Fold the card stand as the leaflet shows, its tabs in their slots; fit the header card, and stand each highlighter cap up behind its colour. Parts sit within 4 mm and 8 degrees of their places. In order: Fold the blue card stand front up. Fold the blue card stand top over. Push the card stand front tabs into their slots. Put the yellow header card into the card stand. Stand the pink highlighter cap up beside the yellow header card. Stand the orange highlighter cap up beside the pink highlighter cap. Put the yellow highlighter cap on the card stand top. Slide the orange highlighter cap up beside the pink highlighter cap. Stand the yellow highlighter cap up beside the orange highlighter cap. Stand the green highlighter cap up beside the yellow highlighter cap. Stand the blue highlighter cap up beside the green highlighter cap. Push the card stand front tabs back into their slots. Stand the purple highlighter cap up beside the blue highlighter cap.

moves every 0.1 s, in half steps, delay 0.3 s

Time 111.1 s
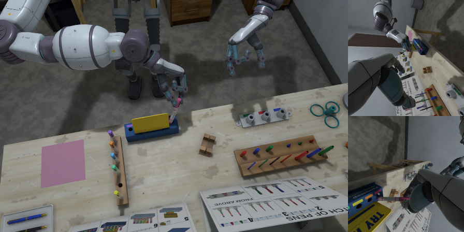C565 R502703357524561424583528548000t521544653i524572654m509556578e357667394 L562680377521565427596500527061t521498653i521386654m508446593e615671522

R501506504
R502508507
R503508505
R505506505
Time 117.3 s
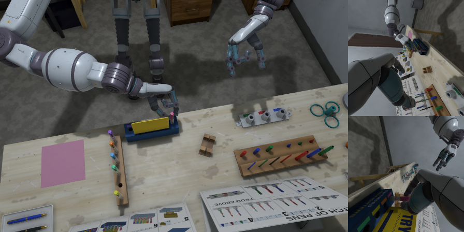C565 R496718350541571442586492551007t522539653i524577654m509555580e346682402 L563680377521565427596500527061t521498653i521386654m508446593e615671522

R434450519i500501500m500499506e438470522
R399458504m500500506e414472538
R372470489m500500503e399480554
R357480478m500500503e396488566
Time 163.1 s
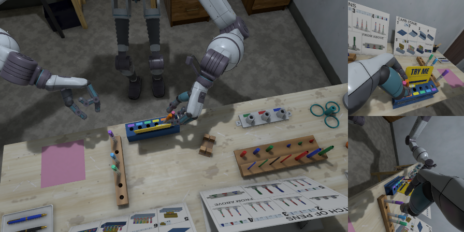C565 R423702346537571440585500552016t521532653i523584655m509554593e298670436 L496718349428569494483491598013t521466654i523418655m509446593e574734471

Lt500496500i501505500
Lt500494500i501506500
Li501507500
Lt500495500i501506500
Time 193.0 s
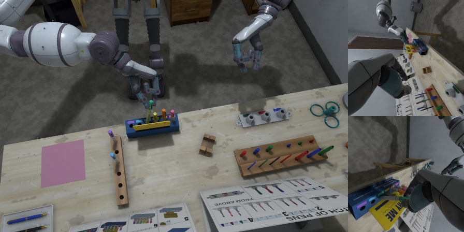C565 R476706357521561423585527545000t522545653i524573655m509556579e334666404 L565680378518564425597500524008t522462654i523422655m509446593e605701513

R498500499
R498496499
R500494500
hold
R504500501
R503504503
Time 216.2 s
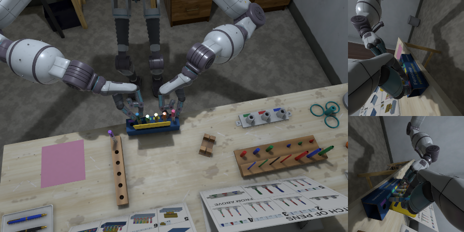C565 R463717351538569439589491546001t522542653i525569655m509556578e319677417 L496730358504576435599504510008t520462653i523422655m509446593e590718475

Lt502494499i501506499m500500496
L499510502t502495499i501505499
Lt501497499i500503499m500500496
Lt501500500m500500496
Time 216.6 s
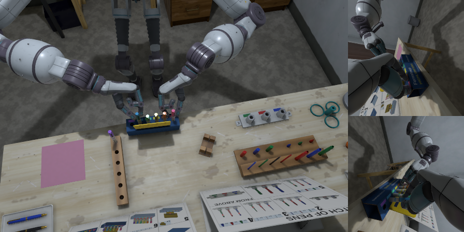C565 R463717351538569439589491546001t522542653i525569655m509556578e318677417 L496730359504576435599504510008t520462653i523422655m509446593e590718476

R501500496504500501500 Li500501500m500500498
R503500490512500503500 Lt501502501m499500500
R504498487515500504500e518486482 Lm500500502
R506498487515500504500e518484482 Li500501500m500500502
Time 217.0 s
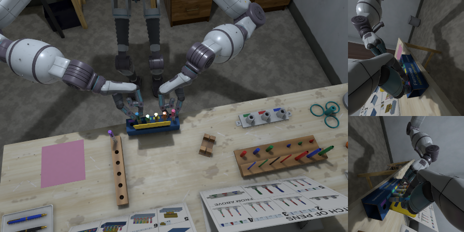C565 R463717351538569439589491546001t522542653i525569655m509556578e318677417 L496730359503576435599505510004t521459652i523423655m509446588e590718476

R505500491512500503500 Li500500499m500500502
Lm500500502
hold
Lm500500501
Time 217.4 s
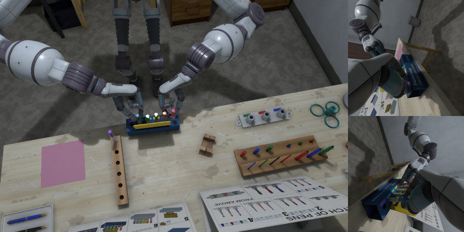C565 R463717349537575445589489545001t522542653i525569655m509556578e321675414 L496730359503576435599505511004t521459653i523423655m509446589e590718476

Lt501500500i500502500
L502510501t501499500i500503500m500500498
Lm500500496
Rt503519494i503481493 Lt501500500
Rt501507498i501493498 Lt501501500i500502500
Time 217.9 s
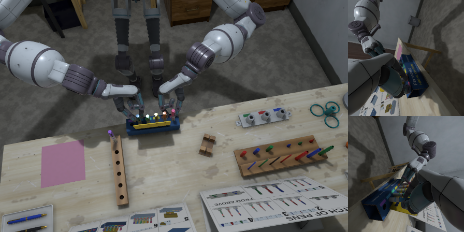C565 R464717349536577447589489545001t522542653i525569655m509556578e322675414 L496730359503576435599504510004t520459653i524423654m509446591e590718476

Rt500499500i500501500 Li500501500m500500501
Lt501502500
Rt500499500 Lm500500502
Ri500500499 Lm500500502
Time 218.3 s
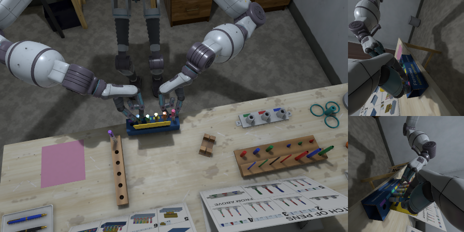C565 R464717349536577447589489545001t522541653i524570655m509556578e322675414 L496730359503576435599505510004t520459653i523423655m509446587e590718476

Rt501498500i500502500
Rt501496500i500504500 Lm500500502
hold
Rt500499500i499504500m500500502
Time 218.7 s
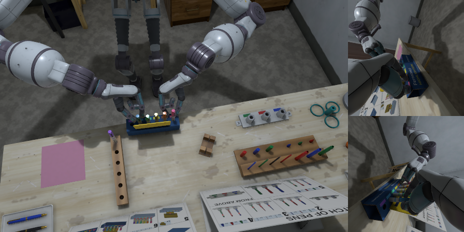C565 R464717349536577447589489545005t522539653i524572655m509556578e322675414 L496730359503576435599505510005t520460652i523423655m509446589e590718476

Rt499501500m500498509
Rt499502500m500498510 Li500501500
R500500500m500500506 Lm500500501
R494486507m500500503
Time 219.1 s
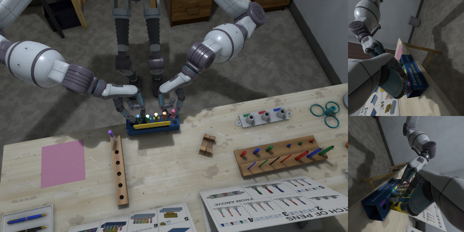C565 R464717349536577447589489545010t522536653i524576655m509556580e322675414 L496730359503576435599505510005t520460652i523423655m509446591e590718476

R489474518m500500503 Li500500499
R483474537492508500500m500500503
R483490553485514500500m500500503
R489514559482518499500 Lt501499500i500504500m500500499
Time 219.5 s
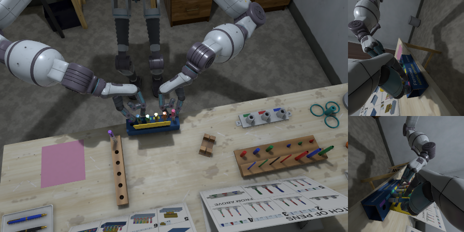C565 R463715350536577447589489545008t522538653i524578655m509554589e321675414 L496730359503576435599505510005t520460652i523423655m509446592e590718476

R495534555480520498500m499500502e477556537 Lt502495499i501507499m500500496
R499548548480520498500e487600544 Lt502492498i502510498
R501550546478522498500 Lt501496499i501507498m500500496
R505554547476524497500 Lt501501501i501505499m500500496
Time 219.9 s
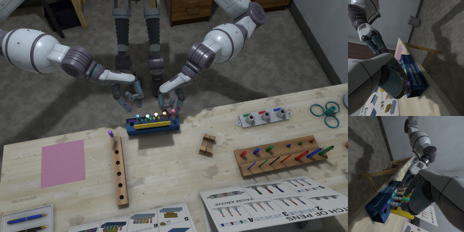C565 R460714360531571437593493537008t522538653i524578655m509554592e314672419 L496730359503576435599505510005t520459652i523422655m509446591e590718476

R510556551471524498500 Lt500508502i500498500m500501504
R502500499500500500500 L502500499500500500500t500508502i500497501m500500507
R498478479 Lt500508502
Lt501507502
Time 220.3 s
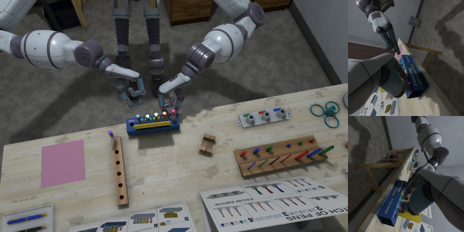C565 R460724369521560423597495523008t522538653i524578655m508554593e314693428 L496730359503576435599505510000t522455652i524424654m509446586e590719476

L498506499t500502500i500501500
Lt501501500
hold
Lt502499500
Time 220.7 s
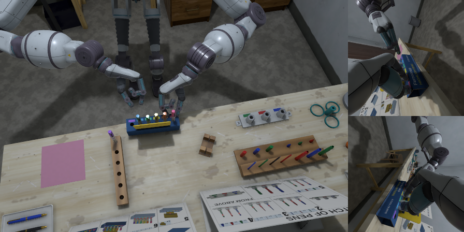C565 R460723367522562425597495525008t522538653i524578655m508554593e314693428 L496730359503576435599505510008t520462653i524421655m509446593e590718476

hold
hold
Lt503499500i500501499
hold
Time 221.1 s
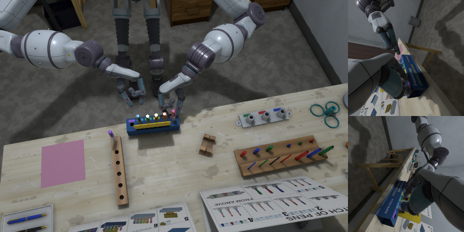C565 R460723367522562425597495525008t522538653i524578655m508554593e314693428 L496730359503576435599505510008t520463653i523422655m509446593e590718476

Lt503498500
Li500499500
R501516511494504500500 Lt504498500
R506538524484512499500
R524562534474516497500
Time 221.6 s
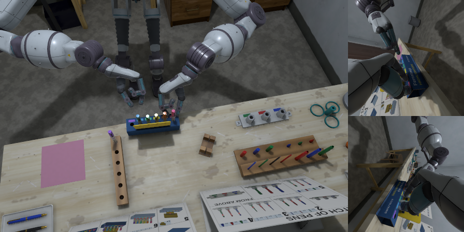C565 R460723367522562425597495525008t522538653i524578655m508554593e314693428 L496730359503576435599505510008t520462653i524423654m509446593e590718476

R545572534468516495500
R564570523468512495500
R579562508470508496500 Lt504498500
R581548494478502498500
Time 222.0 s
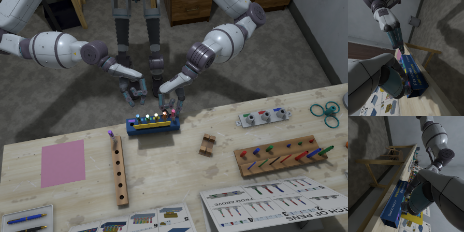C565 R461729371518555418598497519008t522538653i524578655m508554593e316705433 L496730359503576435599505510008t520462653i524422654m509446593e590718476

R576536488484500499500
R563522483490500499500 Lt505499500
R555514482
R545506480
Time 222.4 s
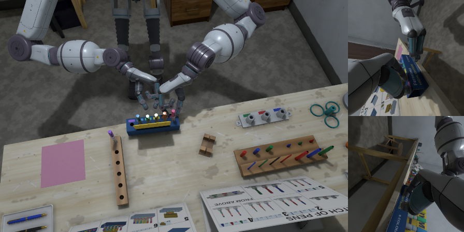C565 R475740372515538409599497515008t522538653i524578655m508554593e332729442 L496730359503576435599505510007t521462653i524422654m509446593e590718476

R539504480
R527504487
Re510496488
hold
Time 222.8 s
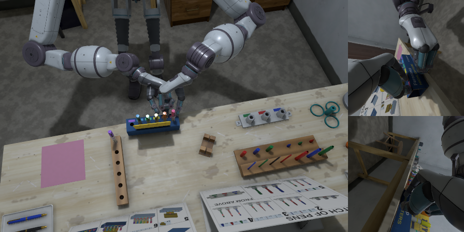C565 R487743368514534407599497514008t522538653i524578655m508554593e344735440 L496730359503576435599505510007t521462653i524422654m509446593e590718476

R499500498
hold
L500502500t505499500
R500500500 L499498498
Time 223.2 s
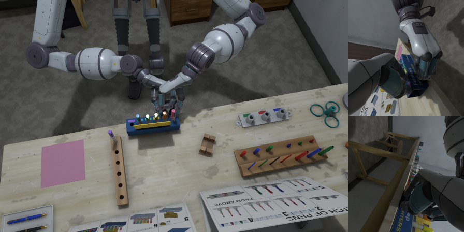C565 R490743367514534407599497514008t522538653i524578655m508554593e347735437 L496730359503576435599505510007t521462653i524422654m509446593e590718476

L499496496
R499500498 L502498494
R500500494 L504502493
R500500492 L504508495t501499500
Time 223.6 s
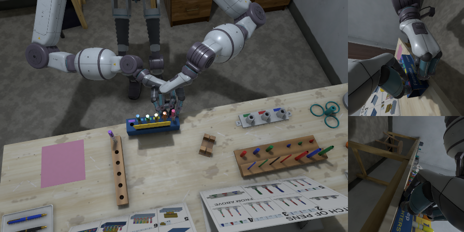C565 R490743367515534407599497515008t522538653i524578655m508554593e347735437 L496729359503576435599505510007t522462653i524422654m509446593e590718476

R502500492 L501512496
R500500494 L501516498t500501500
R500500492 L501516496t501502500
R500502492 L501514498t501502500
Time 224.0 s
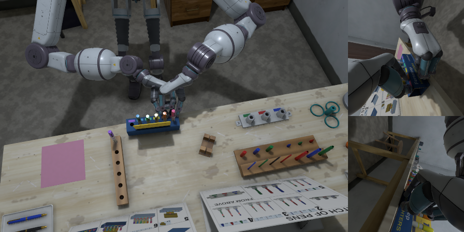C565 R490743366515534407599497515008t522538653i524578655m508554593e347735437 L497729358503576435599505510006t524460653i524422654m509446593e590718475

R501502490 Lt502503501
R500502492 L501512498
R500502492 L500512500i500500501
Lt504503502
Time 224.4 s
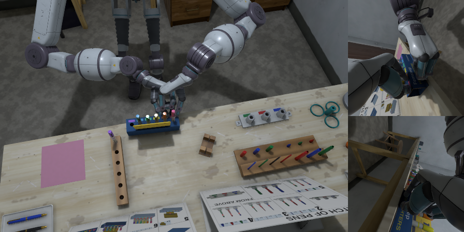C565 R490743365515534407599497515008t522538653i524578655m508554593e347734436 L497730358503576435599505510005t521460652i523422654m509446593e590718476

Lt504504502
Rt499500501 Lt504504501
hold
Lt505505501i500499500
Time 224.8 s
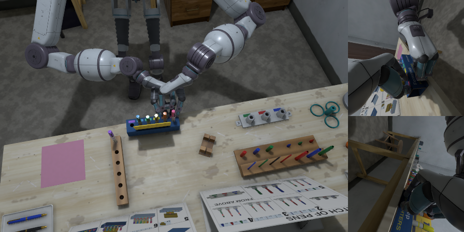C565 R490743364515534407599497514008t522538653i524578655m508554593e347734436 L497730358503575434599505510005t520460653i523423655m509446593e590718477

hold
hold
Li500499500
Lt506505501
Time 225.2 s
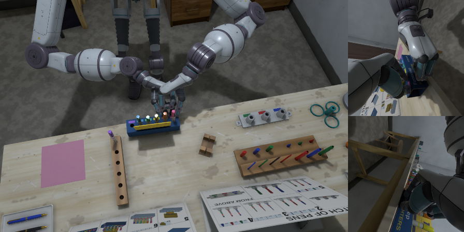C565 R490743364514534407599497514007t522539654i524578655m508554593e347734436 L497730358503575434599505510006t520461653i523423655m509446593e590718477

hold
Li500499500
Lt507505501
hold
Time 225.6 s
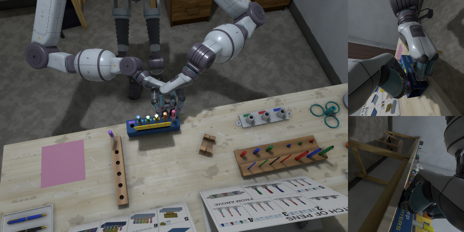C565 R490743364514534407599497514007t522539654i524578655m508554593e347734436 L497730358503575434599505510006t520461653i523422655m509446593e590718477

R502502494500502500500 Lt507506502
R504502495500510500500 Li500498501
R505502495500516500500t499499500 L500514500
R504502495500514500500 Lt508506502
R502502492 L501516502
Ri499501500
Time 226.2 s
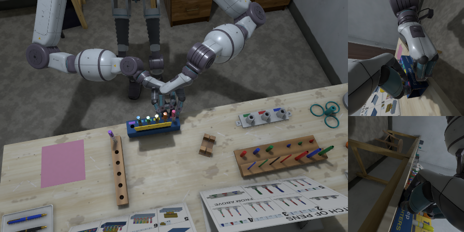C565 R490743364512534407599497512007t521539654i524578655m508554593e349736437 L497730358503575434599505510007t520461653i523422655m509446593e590718476

L501516502t509505501i500499500
R501502490t501500500i499502500 L501516502
Lt510505501
L499516502t510504501
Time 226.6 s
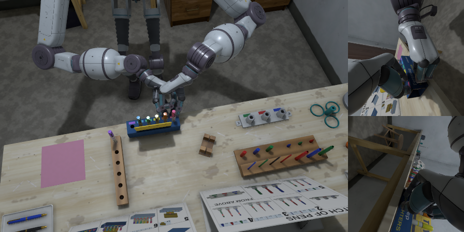C565 R491743364507534406600497506007t521538654i524577655m508554593e352739439 L497730359503575434599505510008t520462654i523421655m509446593e591718477

Li500501500
Lt511503501
hold
Li500501500
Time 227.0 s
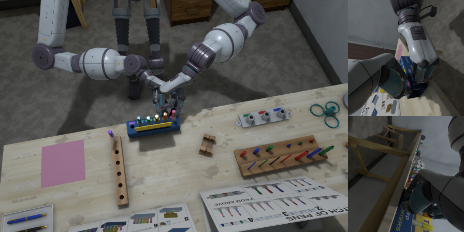C565 R491743364507534406600497507007t522538654i524577654m508554593e352739439 L496730359503575434599505510010t520464653i523421655m509446593e591718477

Ri499503501 Lt512501500
Li500502499
hold
Lt512500500
R500502492i499504501 L501508502t513504500i500498499
R499502498 L503494505t513508500i500493499
R498502499 L515478513508490509500t513513501i499489500
Ri500500499 L535462523517476519500t504512500i499490500
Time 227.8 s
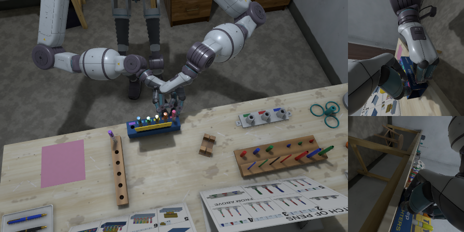C565 R491743364507534406600497507008t522538654i523577655m508554593e352739439 L496730359503575434599505510010t520464653i523421655m509446593e591718477

Ri501498500 L549460526527462529500t493506500
Ri500498500 L552466515534452535500t490500500
Ri500499500 L551480498537444540500t492497500e493516517
L549484487538442540500e485524508
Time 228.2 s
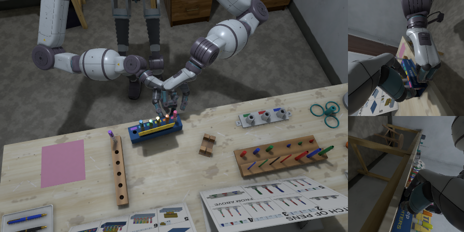C565 R490743364507534406600497506009t522538654i523579655m508554593e352739439 L501725363503580441597511521028t532477653i523410654m509446593e593716479

L546488486538442540500t498499500i499500501
L542488485538442540500
L533494480538442540500
L522496475538442540500
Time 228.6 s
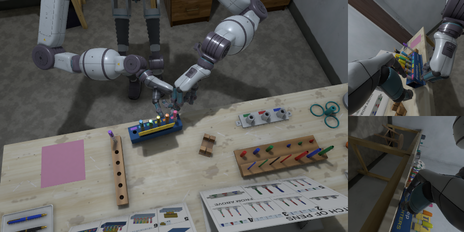C565 R490743364507534406600497506008t522538654i523578655m508554593e352739439 L511721364498593464577525559027t522475653i522409654m509446593e593718483

R500500500 L511500468538442540500
L502504463538442540500
L498506462538442540500
L498506462537442540500e448538458
